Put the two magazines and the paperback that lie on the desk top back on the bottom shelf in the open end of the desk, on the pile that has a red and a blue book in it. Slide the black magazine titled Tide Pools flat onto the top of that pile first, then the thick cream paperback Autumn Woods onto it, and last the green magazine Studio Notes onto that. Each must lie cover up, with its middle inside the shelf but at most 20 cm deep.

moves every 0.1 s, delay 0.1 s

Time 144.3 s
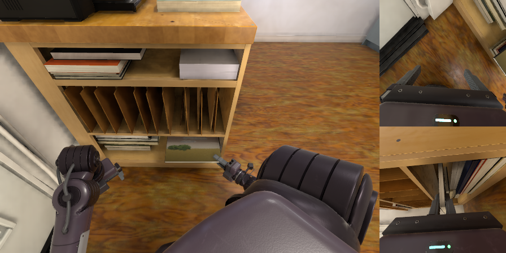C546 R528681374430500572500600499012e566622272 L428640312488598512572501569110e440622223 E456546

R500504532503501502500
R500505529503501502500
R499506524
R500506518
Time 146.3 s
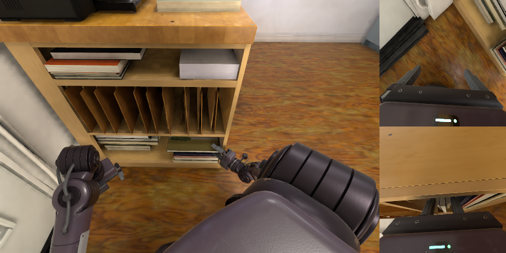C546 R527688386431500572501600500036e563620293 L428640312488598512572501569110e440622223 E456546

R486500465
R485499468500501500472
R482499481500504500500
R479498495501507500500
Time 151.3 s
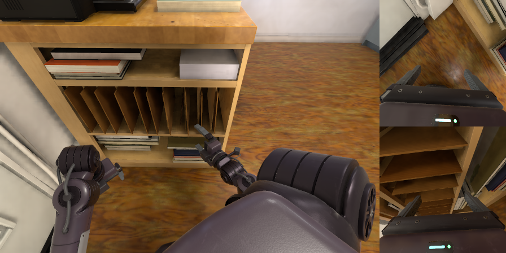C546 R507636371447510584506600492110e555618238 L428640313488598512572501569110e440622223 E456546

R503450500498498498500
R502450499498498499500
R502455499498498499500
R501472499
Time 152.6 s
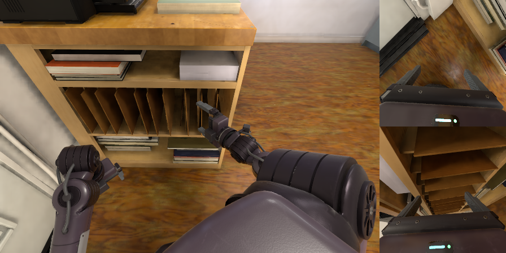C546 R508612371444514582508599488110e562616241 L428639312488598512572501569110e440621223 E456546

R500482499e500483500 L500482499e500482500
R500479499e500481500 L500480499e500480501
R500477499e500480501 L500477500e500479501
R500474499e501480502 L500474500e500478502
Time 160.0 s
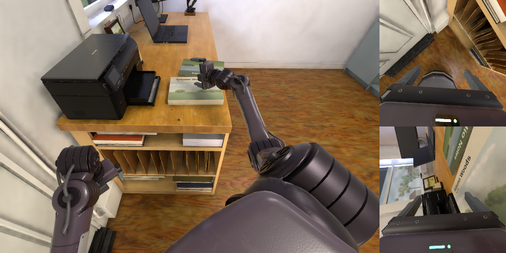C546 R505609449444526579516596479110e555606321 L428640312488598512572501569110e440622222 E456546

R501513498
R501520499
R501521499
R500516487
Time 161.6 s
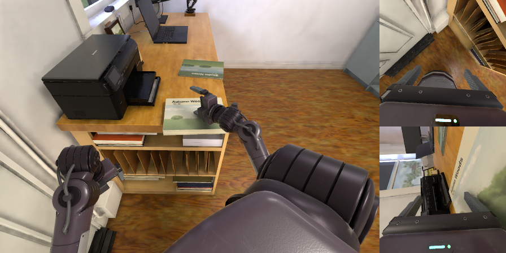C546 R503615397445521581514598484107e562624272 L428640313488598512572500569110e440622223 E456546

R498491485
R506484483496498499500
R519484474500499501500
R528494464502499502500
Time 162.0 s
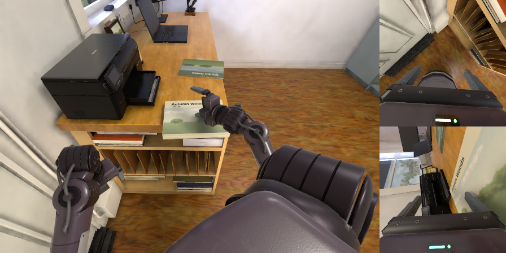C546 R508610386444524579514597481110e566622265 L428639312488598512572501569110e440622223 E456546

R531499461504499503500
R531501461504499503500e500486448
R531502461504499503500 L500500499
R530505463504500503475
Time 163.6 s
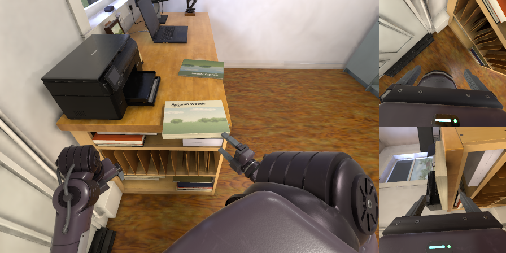C546 R529634358441500581501600500085e562609230 L428640312488598512572501569110e440622223 E456546

R484499520
R484500522500499500500
R484500522
R484499522
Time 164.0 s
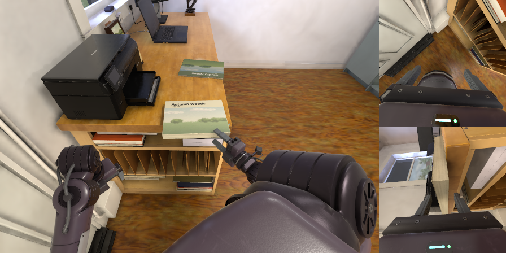C546 R521634369440500580500600500056e562615238 L428640312488598512572501569110e440622223 E456546

R484499521
R484499521
R487499516
R494499507
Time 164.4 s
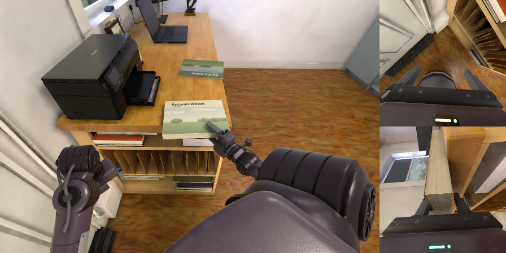C546 R516634378440500580501600500056e561619247 L428640312488598512572501569110e440622223 E456546

R499499500500499500500
hold
R500499499500500500460
R500499499500500500460
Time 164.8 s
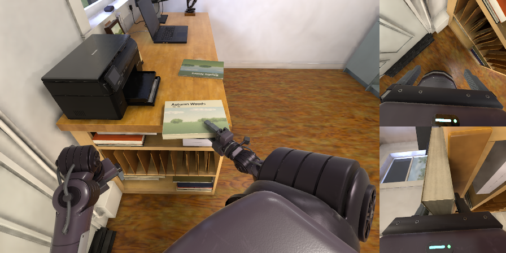C546 R516634378440500580501600500056e561620248 L428640312488598512572501569110e440622223 E456546

R500498498500500500460
hold
R500499499500500500460
R500499499500500500465
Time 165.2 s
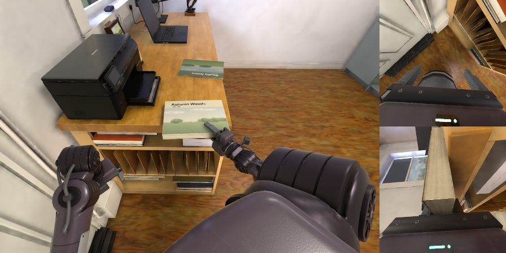C546 R516634378440500580500600500030e561620247 L428640312488598512572501569110e440622223 E456546

hold
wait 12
R500491496
R500483494
R500476492
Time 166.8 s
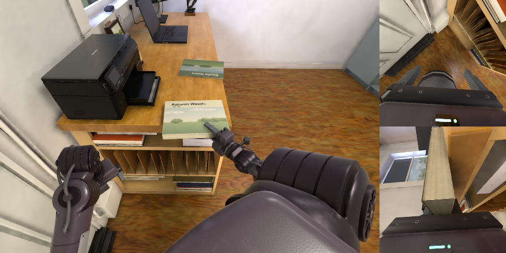C546 R516632376440503580501600497030e561619245 L428640312488598512572501569110e440622222 E456546

R500474491e498498494
R499479493
hold
hold
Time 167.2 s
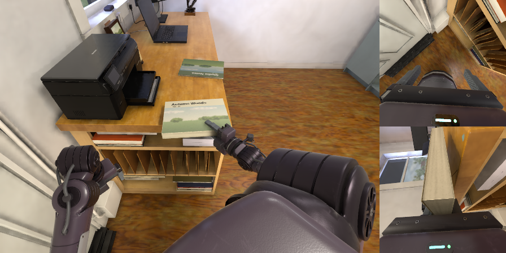C546 R516627374440507580504600495030e562618243 L428639312488598512572501569110e440622222 E456546

hold
R502491479506497504500
R504491459506493504500
R505492450504491503500
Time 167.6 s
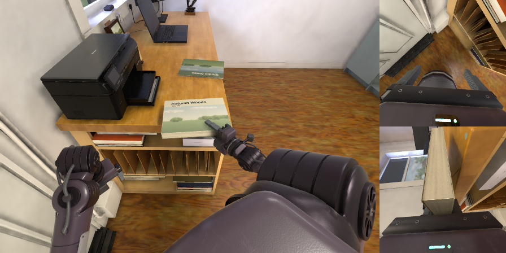C546 R516627368437505578503600496030e564614236 L428640311488598512572501569110e440622221 E456546

R506490452504492503500
R505491453504493504500
R505493453504493504500
R505495453504493504500
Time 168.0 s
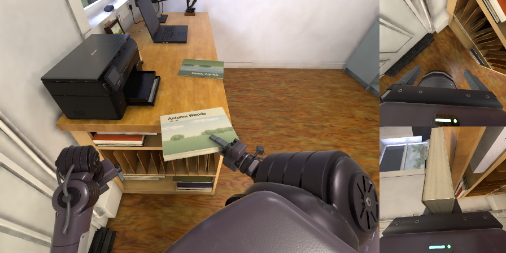C546 R519626348428506569504600496030e568602224 L428640312488598512572501569110e440622222 E456546

R505498456504493505500
R503511469504495505500e500492493
R502528483
R501540493503500504500
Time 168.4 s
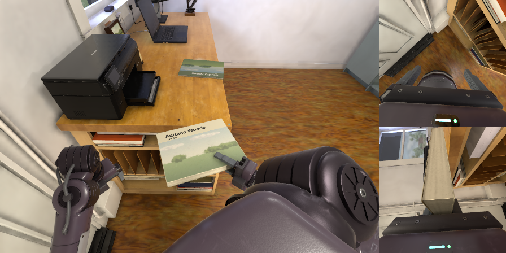C546 R521633332422505562504600498030e569596220 L428640312488598512572501569110e440622223 E456546

R499544497
R499545498
R500545498
R500544498
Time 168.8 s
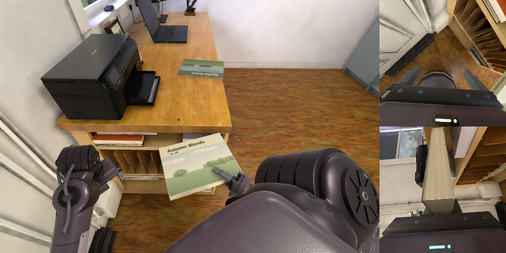C546 R521653332422505562504600498030e572602228 L428640312488598512572501569110e440622222 E456546

R500540498
R499522499
R499503499
hold
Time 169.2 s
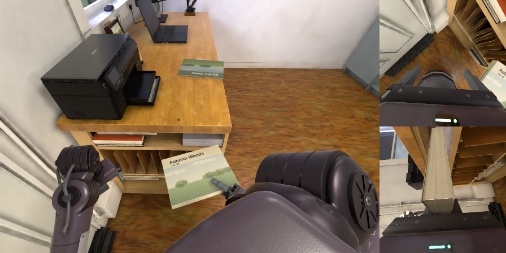C546 R521669331422506562505600497030e573606234 L428640312488598512572501569110e440622222 E456546

R500493498
hold
R500495500e498507506 L500501499
R499499499e497509504 L500504499e500504501
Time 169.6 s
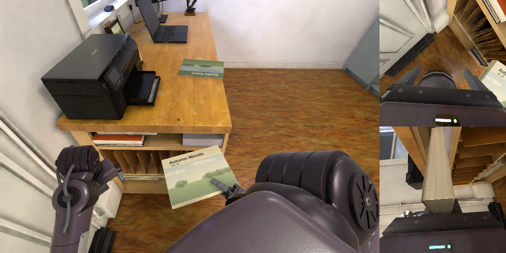C546 R521669331422506562505600497030e573607235 L428640312488598512572501569110e440622222 E456546

R499502499e499512504 L500507498e500508501
R499505498e500515504 L500510498e500512501
R499508499e500518504 L500514498e500515501
R499511499e500521504 L500517499e500518501
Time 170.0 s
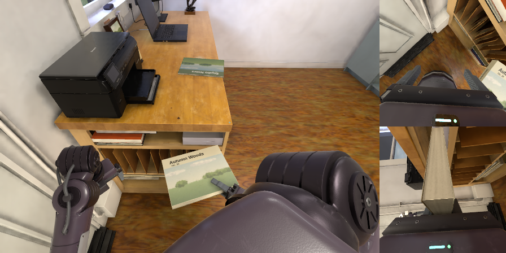C546 R521669331422506562505600497030e572607234 L428640312488598512572501569110e440622222 E456546

R499513499505500506500e500523505 L500520499e500520501
R499516499505500507500e500524506 L500522499e501521500
R499520499505500507500e501525507 L500525498e501521499
R499519499e500524505 L500523498e500521499
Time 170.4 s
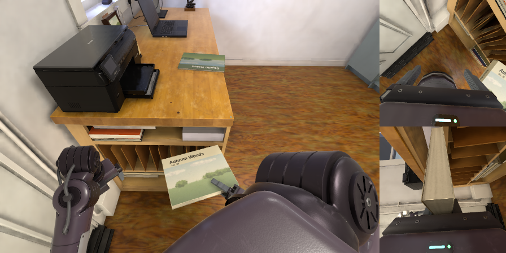C546 R521670331422503563502600499030e573608236 L428641312488598512572501569110e440622222 E456546

R500516499e500523503 L500521498e500521500
R500515500e500523503 L500521499e500521501
R500515499e500523502 L500521499e500521501
R499515499e499523501 L500520499e500521501
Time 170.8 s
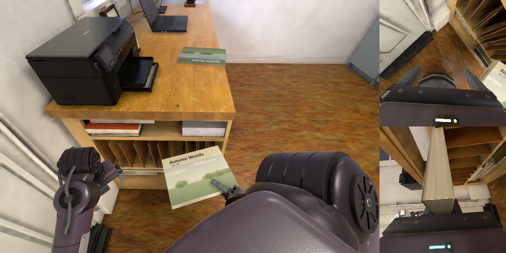C546 R521670331422503563502600499030e573609236 L428641312488598512572501569110e440623222 E456546

R499516499505499506500e499523503 L500521498e500521501
R499517500e500524503 L500522498e500521500
R499516500e500523501 L500521499e500521501
R499515500e499522500 L500521499e500521501
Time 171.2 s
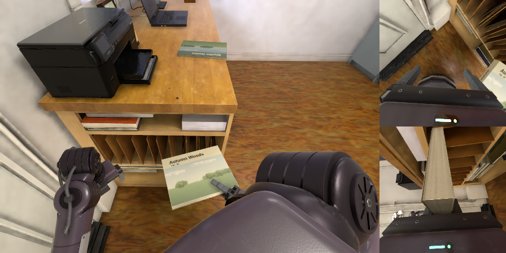C546 R521670331422502562501600499030e573609237 L428641312488598512572501569110e440623222 E456546

R500514499e499522499 L500520499e500521501
R500515499e499522500 L500520499e500521501
R499517500e499522501 L500521499e501521501
R499518500e499523501 L500522498e501521500
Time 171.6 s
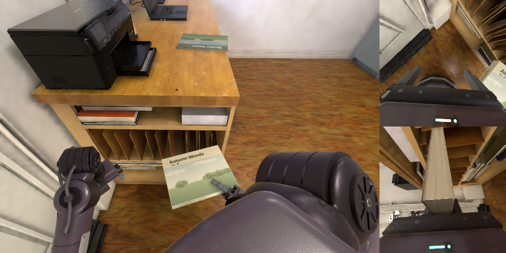C546 R521670331422502562501600499030e573609237 L428641312487598512572501569110e440623222 E456546

R499517500e500522501 L500522498e500521500
R499516499e500522501 L500522499e500521500
R499515499e499522500 L500520499e500521501
R500515500e499522500 L500520499e500521501
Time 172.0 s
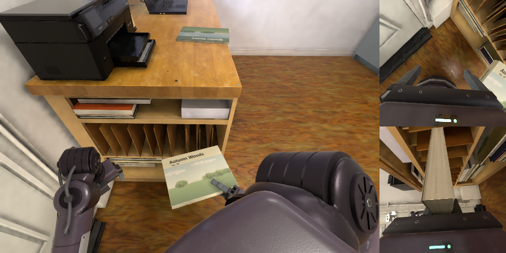C546 R521670331422502562501600499030e573609237 L428641312488598512572501569110e440623222 E456546

R500515500e499522500 L500520499e500521501
R499516500e499522500 L500521499e500521501
R499517500e499522501 L500522499e500521500
R499517500e499522501 L500522499e501521500
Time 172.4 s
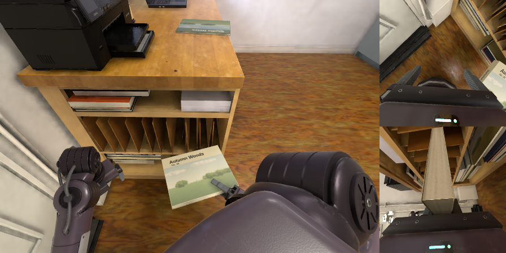C546 R521670331422502562501600499030e573609237 L428641312488598512572501569110e440623222 E456546

R499515500e499522500 L500521499e501521500
R499515500e499522500 L500521499e500521500
R500516499e500522500 L500521499e500521500
R500517499e500522501 L500522499e500521500
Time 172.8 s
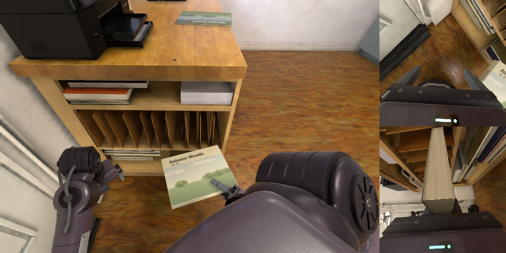C546 R521670331422502562501600499030e573608237 L428641312488598512572501569110e440622222 E456546

R499516500e499522501 L500521499e500521500
R499516500e499522500 L500520499e500521500
R499516500e499522500 L500521499e500521500
R500515500e499522500 L500521499e500521500
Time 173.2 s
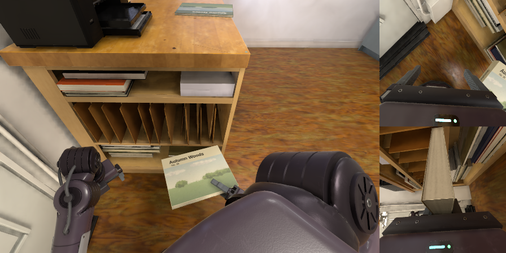C546 R521670331422502562502600499030e573609237 L428641312488598512572501569110e440623222 E456546

R499513500e499521499 L500519499e500521501
R499510500e499520497 L500515499e500520503
R499507500e499515498 L500511499e500516502
R500503500e500511501 L500508499e500509501
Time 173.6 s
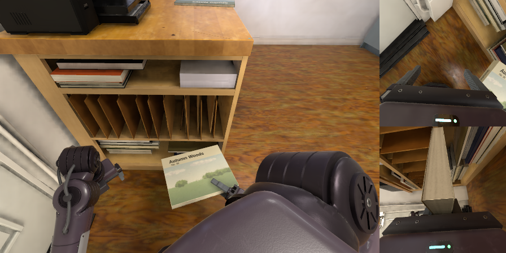C546 R521668331422502562502600499030e573608235 L428639312488598512572501569110e440622223 E456546

R499500500e499507503 L500505499e500504500
L500503499
hold
hold
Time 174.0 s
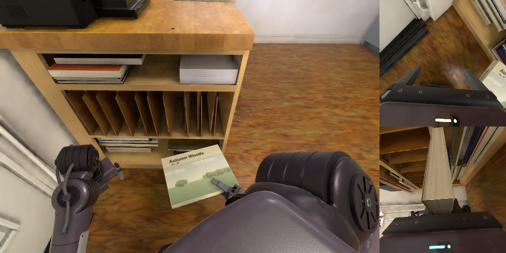C546 R521668331421501562501600499030e573608236 L428639312488598512572501569110e440622223 E456546

hold
R489505508505504505500
R480516518505507505500
R480516526504508505500
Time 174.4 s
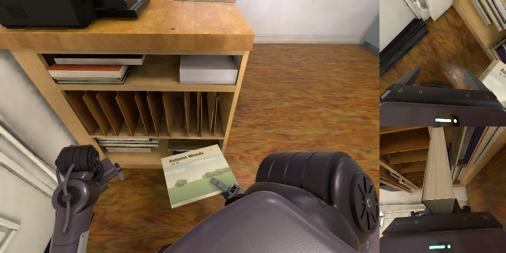C546 R518672334424500565501600501030e568612238 L428639312488598512572501569110e440622223 E456546

R487508532504507505500
R493501539505508505500
R496498542505508504500
R497498542505508504500
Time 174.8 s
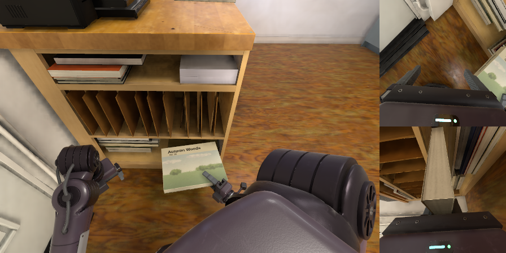C546 R514678352435500576501600500030e560619246 L428639312488598512572501569110e440622223 E456546

R497498541505507505500
R498498540505505504500
R499499537505504503500
R500500534505504503500
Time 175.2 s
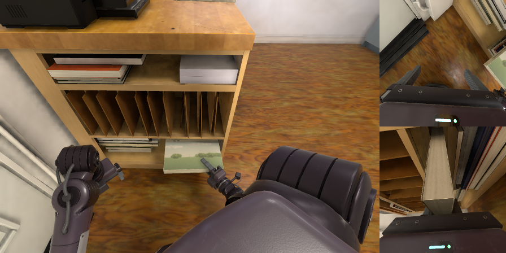C546 R513680367441500581500600500030e555624257 L428639312488598512572501569110e440622223 E456546

R500500532505503504500
R500500529
R500502524
R500503518
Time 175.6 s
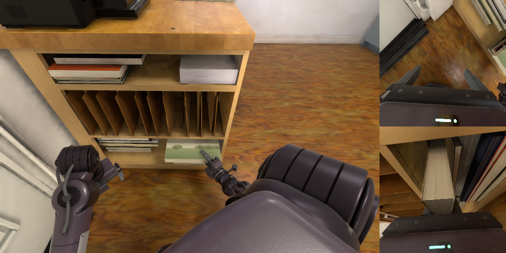C546 R514684380444500583499600499030e553626270 L428639312488598512572501569110e440622222 E456546

R500502511504501503500
R500497505
R500495501
hold
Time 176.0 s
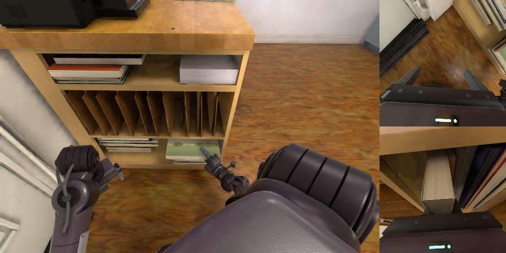C546 R514687385445500583500600500030e553626275 L428639312488598512572501569110e440622223 E456546

hold
R500497499500500499534
hold
hold
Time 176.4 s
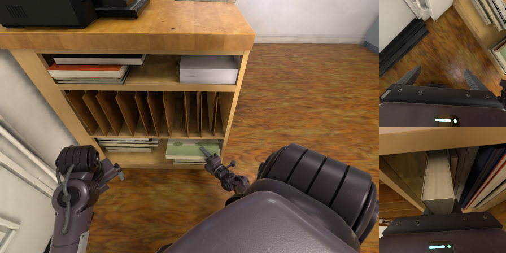C546 R514687385445500583500600500030e553626274 L428640312488598512572501569110e440622223 E456546

R500499499
hold
hold
hold
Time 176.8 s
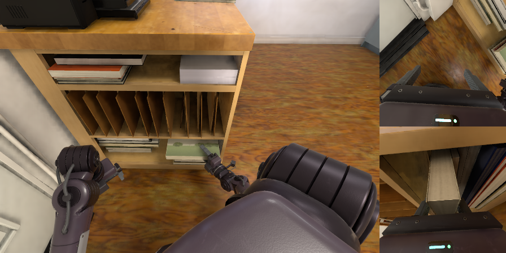C546 R514686386445500583500600500064e553626275 L428640312488598512572501569110e440622223 E456546

hold
R500500492
R501500480
R502499472e500499476
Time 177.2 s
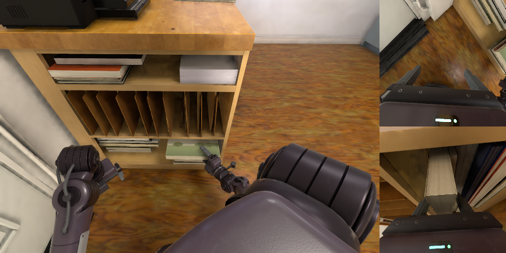C546 R514687381445500583501600500064e553626271 L428640312488598512572501569110e440622223 E456546

R503499471e500498476
R502500471e501498477
R501500470
R496499477500500500460
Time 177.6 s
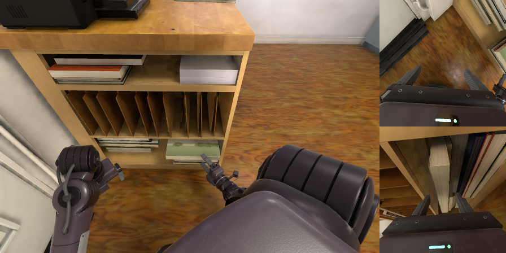C546 R514687367445501583501600500064e553625260 L428640312488598512572501569110e440622223 E456546

R488499491500502500460
R482499501501504500460
R480498502501504500500
R480498502500504500460
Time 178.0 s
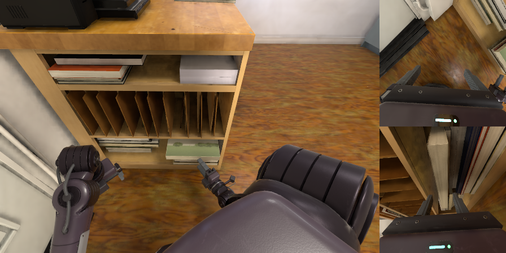C546 R507687367449500586501600500029e548626256 L428640312488598512572501569110e440622223 E456546

R480498502500504500473
R484499501500503500500
hold
hold
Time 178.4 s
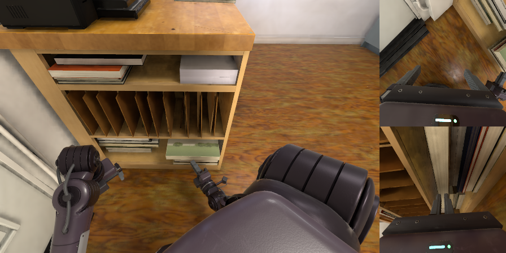C546 R502687368452500588501600500007e543626255 L428640312488598512572501569110e440622223 E456546

hold
R500499500500500500493
hold
hold
